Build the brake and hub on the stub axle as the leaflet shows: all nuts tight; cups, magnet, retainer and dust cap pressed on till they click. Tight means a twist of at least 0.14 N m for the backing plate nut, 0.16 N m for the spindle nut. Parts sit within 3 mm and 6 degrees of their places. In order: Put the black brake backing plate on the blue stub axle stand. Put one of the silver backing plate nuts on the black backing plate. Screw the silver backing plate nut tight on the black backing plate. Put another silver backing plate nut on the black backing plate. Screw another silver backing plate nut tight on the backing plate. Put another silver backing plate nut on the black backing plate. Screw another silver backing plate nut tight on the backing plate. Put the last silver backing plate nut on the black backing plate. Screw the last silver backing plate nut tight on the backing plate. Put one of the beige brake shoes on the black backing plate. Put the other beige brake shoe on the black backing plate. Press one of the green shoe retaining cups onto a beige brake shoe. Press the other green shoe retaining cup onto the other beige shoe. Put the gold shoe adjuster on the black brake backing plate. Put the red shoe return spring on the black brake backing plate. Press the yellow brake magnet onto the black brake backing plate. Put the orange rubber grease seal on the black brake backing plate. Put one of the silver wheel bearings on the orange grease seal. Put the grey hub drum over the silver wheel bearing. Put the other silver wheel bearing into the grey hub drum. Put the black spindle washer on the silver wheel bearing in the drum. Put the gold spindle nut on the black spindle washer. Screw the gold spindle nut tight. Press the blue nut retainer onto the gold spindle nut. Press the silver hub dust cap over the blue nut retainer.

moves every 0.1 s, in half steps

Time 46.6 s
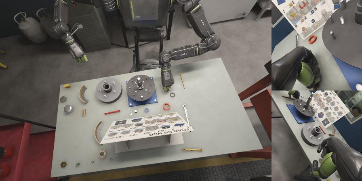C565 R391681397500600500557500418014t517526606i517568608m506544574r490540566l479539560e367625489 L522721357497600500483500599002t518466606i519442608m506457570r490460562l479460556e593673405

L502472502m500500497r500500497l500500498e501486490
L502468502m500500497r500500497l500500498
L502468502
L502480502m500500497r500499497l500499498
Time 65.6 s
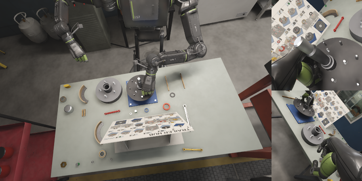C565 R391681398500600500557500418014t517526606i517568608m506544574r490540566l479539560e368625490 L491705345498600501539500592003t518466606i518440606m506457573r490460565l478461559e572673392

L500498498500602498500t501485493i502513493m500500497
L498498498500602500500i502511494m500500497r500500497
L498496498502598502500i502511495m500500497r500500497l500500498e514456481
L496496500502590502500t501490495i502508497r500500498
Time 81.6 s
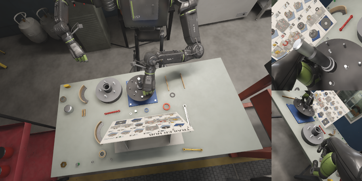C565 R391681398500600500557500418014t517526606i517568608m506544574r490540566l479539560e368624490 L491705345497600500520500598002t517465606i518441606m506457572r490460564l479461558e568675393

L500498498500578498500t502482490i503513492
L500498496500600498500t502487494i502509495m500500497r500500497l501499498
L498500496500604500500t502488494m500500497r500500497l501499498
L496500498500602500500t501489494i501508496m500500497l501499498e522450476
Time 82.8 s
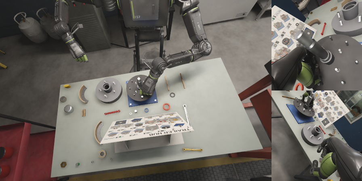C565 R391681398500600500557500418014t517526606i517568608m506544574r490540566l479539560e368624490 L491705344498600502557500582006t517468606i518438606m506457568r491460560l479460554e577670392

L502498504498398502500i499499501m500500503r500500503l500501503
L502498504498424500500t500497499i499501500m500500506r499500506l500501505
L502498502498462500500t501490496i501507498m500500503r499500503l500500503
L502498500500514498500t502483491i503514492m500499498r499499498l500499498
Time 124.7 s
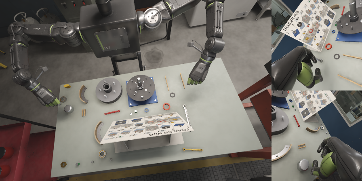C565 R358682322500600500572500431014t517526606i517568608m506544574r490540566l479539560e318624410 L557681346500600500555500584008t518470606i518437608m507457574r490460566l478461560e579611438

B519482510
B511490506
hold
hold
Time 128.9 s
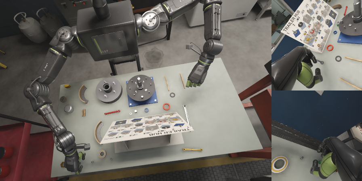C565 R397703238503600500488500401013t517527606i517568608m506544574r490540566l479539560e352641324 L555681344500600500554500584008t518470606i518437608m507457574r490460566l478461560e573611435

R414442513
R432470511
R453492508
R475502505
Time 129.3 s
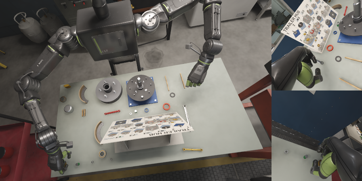C565 R382696240503600500488501401013t517527606i517568608m506544574r490540566l479539560e343638330 L555681344500600500554500584008t518470606i518437608m507457574r490460566l478461560e574611434

hold
hold
hold
hold
R520498501
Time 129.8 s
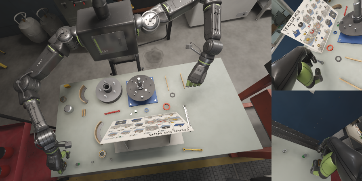C565 R381696240503600500488501401013t517527606i517568608m506544574r490540566l479539560e343638330 L555681344500600500554500584008t518470606i518437608m507457574r490460566l478461560e574611434

R545502498500494500500
R569526493498478500500
R584552493498462500500
R581564494500458500500e545528476
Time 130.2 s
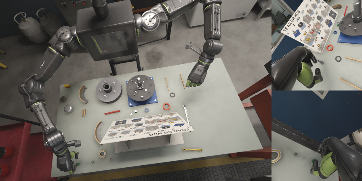C565 R395702239503600500504500400013t517527606i517568608m506544574r490540566l479539560e349641326 L555681344500600500554500584008t518470606i518437608m507457574r490460566l478461560e574611434

R569562495498464500500e545524476
R545554496498480500500e536526486
R526546501e527526491
R510524501
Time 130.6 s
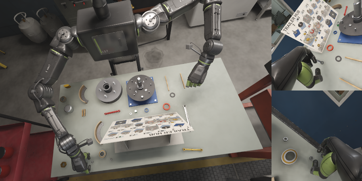C565 R406714238503600501520500402013t517527606i517568608m506544574r490540566l479539560e357647323 L555681344500600500554500584008t518470606i518437608m507457574r490460566l478461560e574611435

R502508502
hold
hold
R496508501500486500500
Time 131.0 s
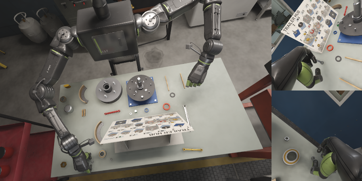C565 R406715238503600501520500402013t517527606i517568608m506544574r490540566l479539560e358647323 L555681344500600500554500584008t518470606i518437608m507457574r490460566l478461560e573611435

R496518501500472500500
R496522501500468500500
R498520500498470500500
R498516502498480500500
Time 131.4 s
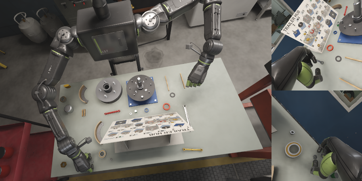C565 R406720238503600501541500409013t517527606i517568608m506544574r490540566l479539560e359650323 L555681344500600500554500584008t518470606i518437608m507457574r490460566l478461560e574611435

R498508502
R498506502
R498508502
R498508502
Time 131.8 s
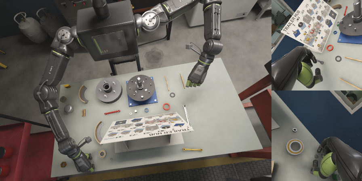C565 R406722238503600501544500410013t517527606i517568608m506544574r490540566l479539560e360652323 L555681344500600500554500584008t518470606i518437608m507457574r490460566l478461560e573611435

R500508502
hold
hold
hold
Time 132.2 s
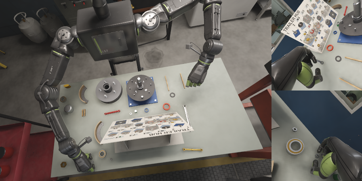C565 R406723238503600501544499410013t517527606i517567607m506544574r490540566l479539560e361652323 L555681344500600500554500584008t518470606i518437608m507457574r490460566l478461560e574611434

R500502502500502500500
R500500500500504500500t500504500i500495500
hold
hold
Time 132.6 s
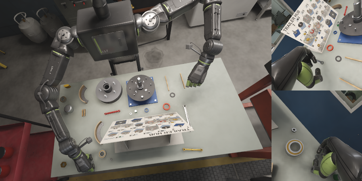C565 R406723237503600501542499409008t517530606i518563607m506544574r490540566l479539560e361652323 L555681344500600500554500584008t518470606i518437608m507457574r490460566l478461560e574611434

Rt500502500i500495500
hold
Rt500502501i500496501
Rt500503501i500496501
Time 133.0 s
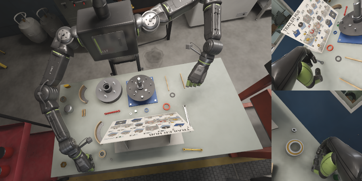C565 R406723237503600501542499409004t517532606i518559608m506544574r490540566l479539560e361652323 L555681344500600500554500584008t518470606i518437608m507457574r490460566l478461560e574611434

Rt500503500i500495500
Rt500499499i500499499
R498496504t501501498i501498498m500500499r500500499l500500499
R498490504t501504497i501496497m500500497r500500497l500500497
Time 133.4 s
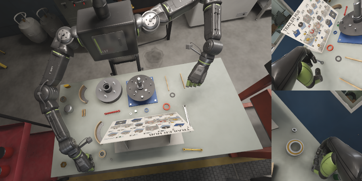C565 R406723238503600501542500409003t518533606i519557607m506544573r490540565l479539559e361652323 L555681344500600500554500584008t518470606i518437608m507457574r490460566l478461560e574611434

R498482502500500500500t501506498i501495498
R498478502m500500497r500500497l501500497
R500474502t500505498i501494497m500500497r500500497l501501497
R500470502t500506498i501493497m500500497
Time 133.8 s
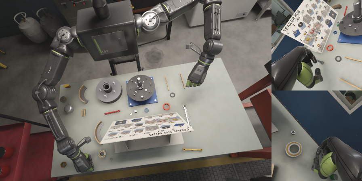C565 R406718238503600501542500409002t518534606i519557608m506544569r490540561l479540555e359650323 L555681344500600500554500584008t518470606i518437608m507457574r490460566l478461560e574611435

R498466500m500500497r500500497l500500498
R498468502m500500497l500500498
R498480502m500500497r500501497l500500498
hold
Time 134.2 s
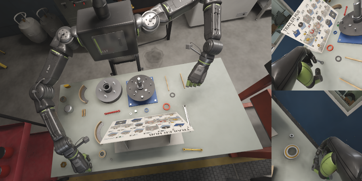C565 R406713238503600501542500409002t518534607i518557608m506544565r490541558l479540553e357647323 L555681344500600500554500584008t518470606i518437608m507457574r490460566l478461560e573611435

Rm500500497r500501498l500501498
R500498502
R499494504
R504474517500498500500m500501499r499501499l500501499e483480506
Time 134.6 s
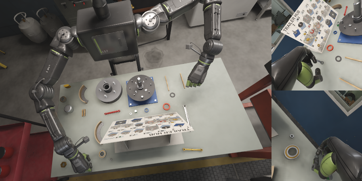C565 R406712238503600501542500409002t518534607i518557608m506544563r490541557l478541551e357647323 L555681344500600500554500584008t518470606i518437608m507457574r490460566l478461560e574611435

R508454535500496500500
R520454567500486500500
R528464596500474500500
R532472611500470500500
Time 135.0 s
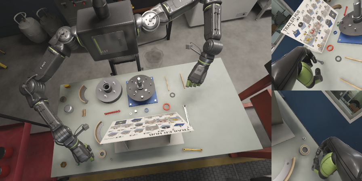C565 R411704254502600501554500416002t518534607i518557608m506545562r490542556l478542551e347642328 L555681344500600500554500584008t518470606i518437608m507457574r490460566l478461560e574611435

R534478613500470498500e453486534
R536484614502470498500e462484529
R536484614502468500500
R536484614502468500500
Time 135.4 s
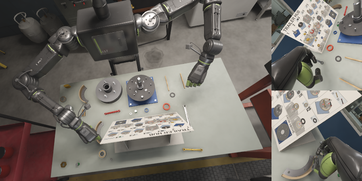C565 R418700278502600501571500430002t518534607i518557608m506545562r490542556l478542551e338639335 L555681344500600500554500584008t518470606i518437608m507457574r490460566l478461560e574611434

R534484613502468500500
R536484614502468498500
R540486612502470498500
R553486606500470500500
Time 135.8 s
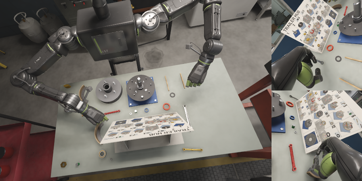C565 R426697302502600502585500448002t518534607i518557608m506545562r490542556l478542551e333639340 L555681344500600500554500584008t518470606i518437608m507457574r490460566l478461560e574611434

R564486599500468500500e521504478
R577490589502468500500e540504459
R587492580502470500500
R594492571502470498500
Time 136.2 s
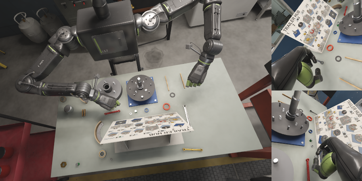C565 R443696321500600502595500469002t518534607i518557608m506545562r490542556l478542551e342641332 L555681344500600500554500584008t518470606i518437608m507457574r490460566l478461560e574611434

R598492565500470498500
R601492563500470498500
R597494563500470500500
R591498560500472500500e604508457
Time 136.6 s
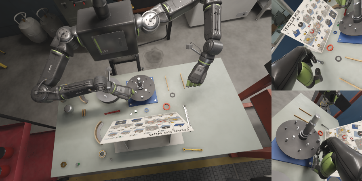C565 R465695335500600503600501491002t518534607i518557608m506545562r490542556l478542551e363645320 L555681344500600500554500584008t518470606i518437608m507457574r490460566l478461560e574611434

R582504555500476498500
R559516542500486498500
R535524527
R515516512
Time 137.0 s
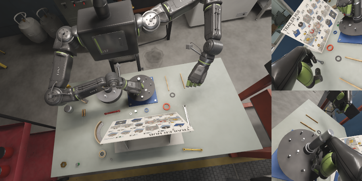C565 R476699342500600503600500500002t518534607i518557608m506545562r490542556l478542551e379648316 L555681344500600500554500584008t518470606i518437608m507457574r490460566l478461560e574611434

hold
hold
hold
R486506498
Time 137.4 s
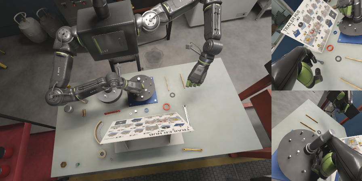C565 R476699342500600503600500500002t518534607i518557608m506545562r490542556l478542551e379649316 L555681344500600500554500584008t518470606i518437608m507457574r490460566l478461560e574611434

R478512495
R482512496
R492510499
R496508501
